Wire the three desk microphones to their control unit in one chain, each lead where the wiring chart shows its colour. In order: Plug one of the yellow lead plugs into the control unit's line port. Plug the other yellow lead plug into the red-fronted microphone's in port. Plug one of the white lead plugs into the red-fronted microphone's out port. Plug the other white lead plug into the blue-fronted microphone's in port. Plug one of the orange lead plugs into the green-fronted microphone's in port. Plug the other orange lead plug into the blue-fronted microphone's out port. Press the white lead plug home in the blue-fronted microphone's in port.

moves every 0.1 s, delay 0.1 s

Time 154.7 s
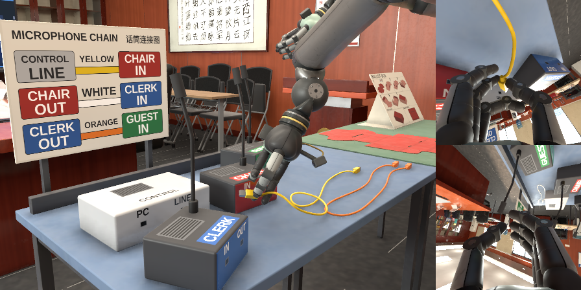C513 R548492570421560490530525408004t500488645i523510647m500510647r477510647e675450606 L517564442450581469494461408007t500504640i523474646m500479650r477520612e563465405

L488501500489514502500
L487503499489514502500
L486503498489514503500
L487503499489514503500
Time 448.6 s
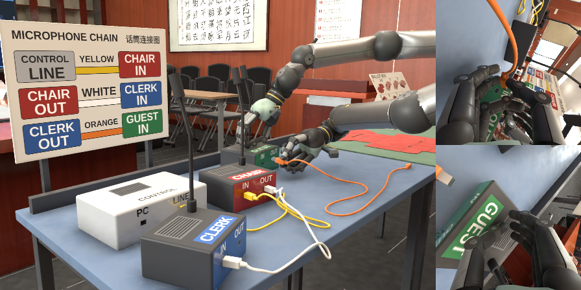C513 R519562546445582483421442480002t500490644i523510647m500510647r477510647e631489573 L546570528419529449487406469007t500504641i523477647m500479649r477519612e609528474

L497501499489506500500
L497502500493504500500
L496504502496502500500
L496506503
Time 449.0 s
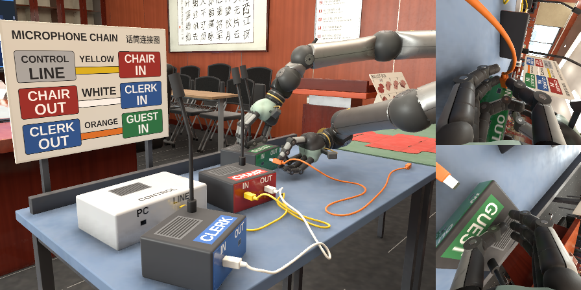C513 R519562546445582483421442480003t500490644i523510647m500510647r477510647e631489573 L544570528414520453485402486007t500504641i523477647m500479649r477519612e609527475

L496506503
hold
hold
L500500499
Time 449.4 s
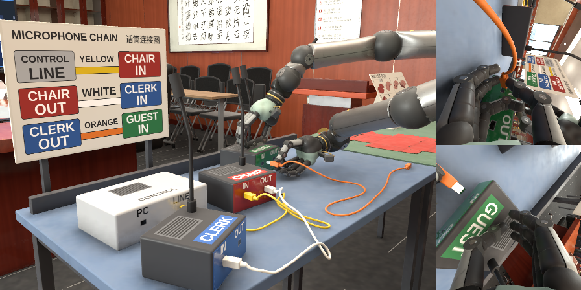C513 R519562546445582483421442480003t500490644i523510647m500510647r477510647e631489573 L542572529414519453485402488007t500504641i523477647m500479649r477519612e611526478

hold
hold
hold
L498500500501501496500
L495501502503502491500
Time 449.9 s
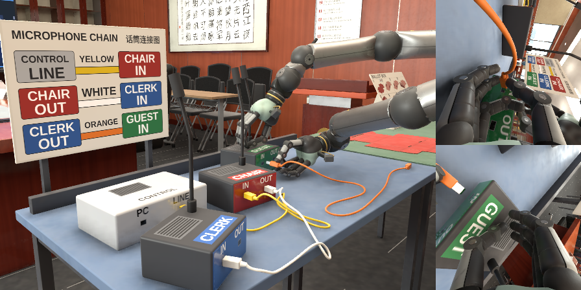C513 R519562546445582483421442480003t500490644i523510647m500510647r477510647e631489573 L542572530414519453485402488007t500504641i523477647m500479649r477519612e611526478

L493501501503503490500
L493501500503503491500
L496500499502501494500
hold
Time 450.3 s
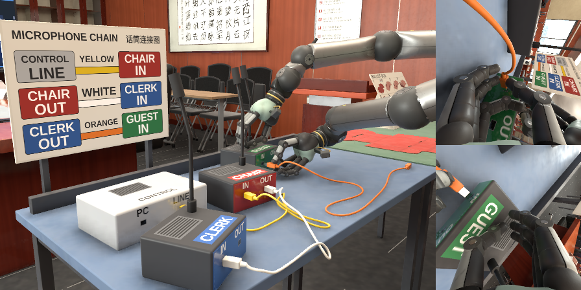C513 R519562546445582483421442480003t500490644i523510647m500510647r477510647e631489573 L540573531416532457472405485007t500504641i523477647m500479649r477519612e608526475

hold
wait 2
L500500499
hold
hold
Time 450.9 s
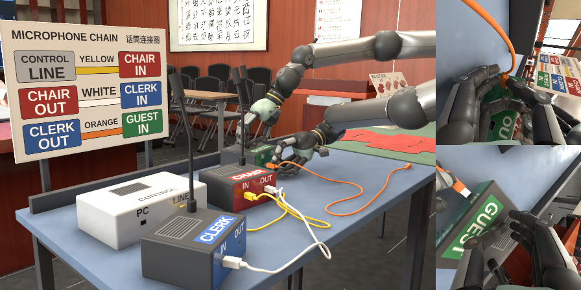C513 R519562546445582483421442480003t500490644i523510647m500510647r477510647e631489573 L539573531416534457470406484007t500504641i523477647m500479649r477519612e608526475

L500499498
L499499498
Rt500485504 L498499499
hold
L499499500
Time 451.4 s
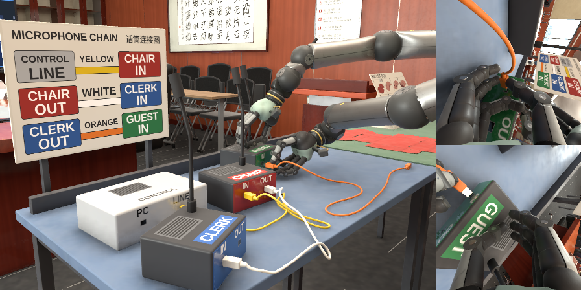C513 R519562546445582483421442480003t500489644i523510647m500510647r477510647e631489573 L539573530416534457470406484007t500504641i523477647m500479649r477519612e608526475

L498499500
L499499500
Rt500486505
hold
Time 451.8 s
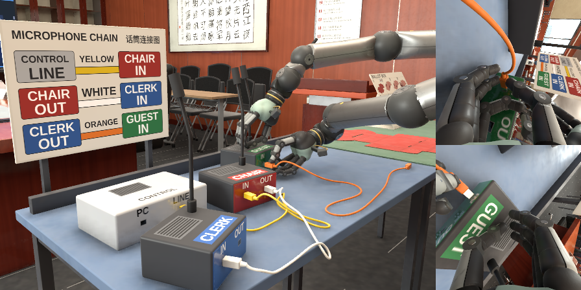C513 R519562546445582483421442480003t500489644i523510647m500510647r477510647e631489573 L538573531416534457470406484007t500504641i523477647m500479649r477519612e608525475

hold
hold
L501500500
L501500501
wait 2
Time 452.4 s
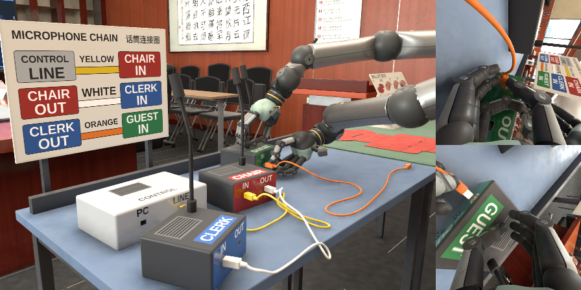C513 R519562546445582483421442480003t500489644i523510647m500510647r477510647e631489573 L538573531416534457470406484007t500504641i523477647m500479649r477519612e609525476

hold
hold
L500499500
Rt500486506 L499499501
L498499501
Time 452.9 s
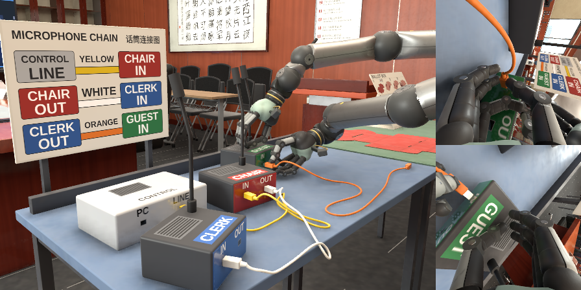C513 R519562546445582483421442480003t500489644i523510647m500510647r477510647e631489573 L538573531416534457470406484007t500504641i523477647m500479649r477519612e609525476

L497499502
L497499502
L497499501
L497499500
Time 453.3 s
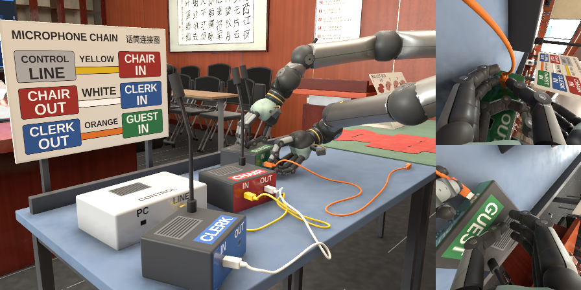C513 R519562546445582483421442480002t500490645i523510647m500510647r477510647e631489573 L537573533416534457470406484007t500504641i523477647m500479649r477519612e609524478

hold
hold
Rt500486504
hold
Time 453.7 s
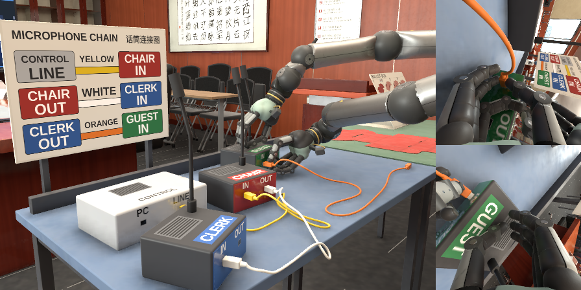C513 R519562546445582483421442480002t500490645i523510647m500510647r477510647e631489573 L537573533416534457470406484007t500503640i523477647m500478649r477519612e609524478

hold
L499500499
L498501499
L497501499
Rt500485504 L497500499
hold
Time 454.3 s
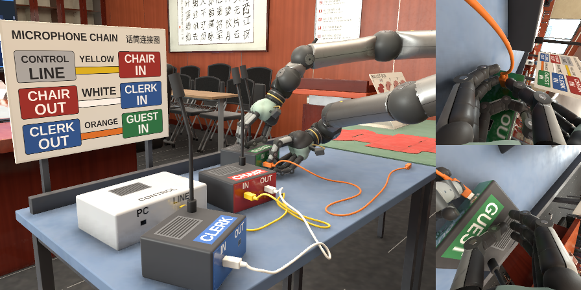C513 R519562546445582483421442480002t500490644i523510647m500510647r477510647e631489573 L537573533416534457470406484007t500503640i523477647m500478649r477519612e610524479

hold
hold
Lt500502501m500490500
Lt500504502m500489500
Lt500505503m500489500
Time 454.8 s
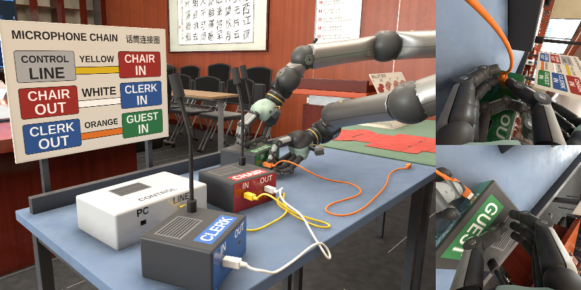C513 R519562546445582483421442480003t500490644i523510647m500510647r477510647e631489573 L536573533416534457470406484008t500503640i523477647m500477649r477519612e609523479

Lt500505503m500492500
Lt500502501m500498500
Lt500500501m500501499
Lt500500501
Lm500501499
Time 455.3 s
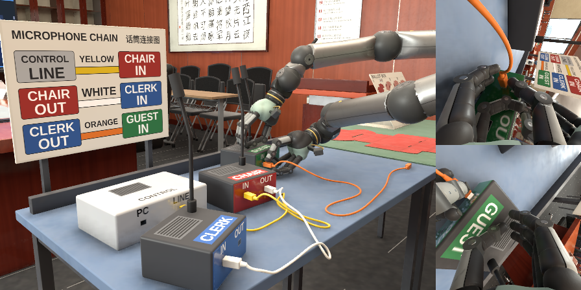C513 R519562546445582483421442480003t500490644i523510647m500510647r477510647e631489573 L536573533416534457470406484022t500507643i523477647m500467648r477519612e609523479

Lm500500499
hold
Rt500486506
hold
L501500498
Rt500485505 L504500496
L507501494499500501500
L508501492
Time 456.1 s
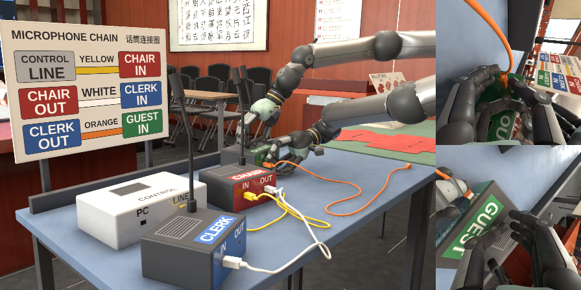C513 R519562546445582483421442480002t500490645i523510647m500510647r477510647e631489573 L537573532416534457470406484022t500507644i523477647m500468647r477519612e609524478

L507500493
L504500496
Rt500485504
hold
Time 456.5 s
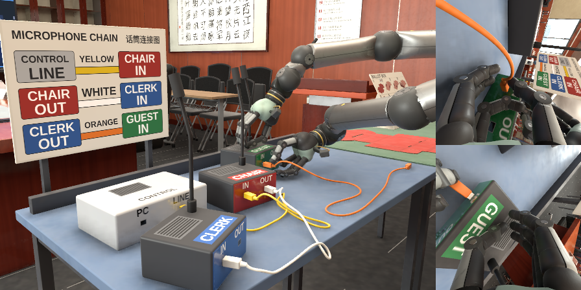C513 R519562546445582483421442480002t500490645i523510647m500510647r477510647e631489573 L539573530416533457471406485022t500507644i523477647m500468647r477519612e608526474

hold
L501500497m500499499
L502500496
hold
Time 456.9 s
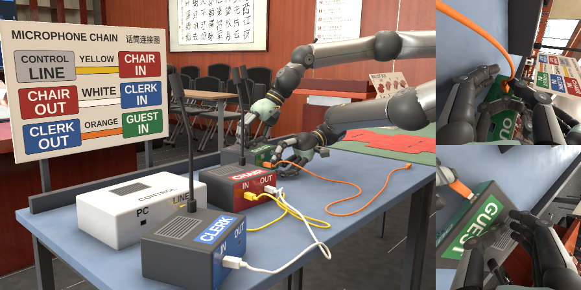C513 R519562546445582483421442480003t500490644i523510647m500510647r477510647e631489573 L540574529416533457471406485022t500507644i523477647m500468646r477519612e608527474

Lm500497500
Lm500496501
Lm500495501
hold
Lm500495501
Lt500495498m500500501
Lm500507502
hold
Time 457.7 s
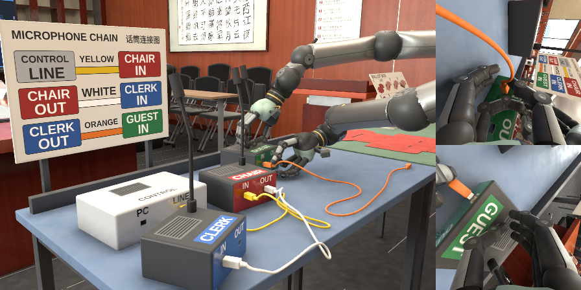C513 R519562546445582483421442480003t500490644i523510647m500510647r477510647e631489573 L540573529416533457471406485021t500506643i523477647m500467647r477519612e608527473

Lm500508502
Lm500511500
Lm500513498
Lm500513497
